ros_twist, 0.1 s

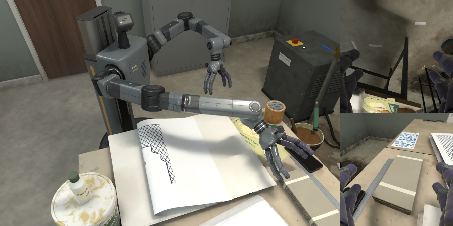R 1033 -252 115, 85 -37 -37, -40 -92 0, 151, tips 22 -85 176, 22 86 176, -22 86 176, -22 -85 176. L 537 232 22, 24 -24 -94, 44 89 -12, 140, tips 22 80 176, 22 -80 176, -22 -80 176, -22 80 176. Camera 925 -1021 967, -38 64 -66, 88 47 -5

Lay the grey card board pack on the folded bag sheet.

right_twist: {linear: {x: 0.000, y: 0.000, z: 0.000}, angular: {x: 0.00, y: 0.00, z: 0.00}}
right_gripper: {position: 0.151}
right_thumb: {thumb_x: 0.000, thumb_y: 0.000, thumb_z: 0.000}
right_index: {index_x: 0.000, index_y: 0.000, index_z: 0.000}
right_middle: {middle_x: 0.000, middle_y: 0.000, middle_z: 0.000}
right_ring: {ring_x: 0.000, ring_y: 0.000, ring_z: 0.000}
left_twist: {linear: {x: 0.000, y: 0.000, z: 0.000}, angular: {x: 0.00, y: 0.00, z: 0.00}}
left_gripper: {position: 0.141}
left_thumb: {thumb_x: 0.000, thumb_y: 0.000, thumb_z: 0.000}
left_index: {index_x: 0.000, index_y: 0.000, index_z: 0.000}
left_middle: {middle_x: 0.000, middle_y: 0.000, middle_z: 0.000}
left_ring: {ring_x: 0.000, ring_y: 0.000, ring_z: 0.000}
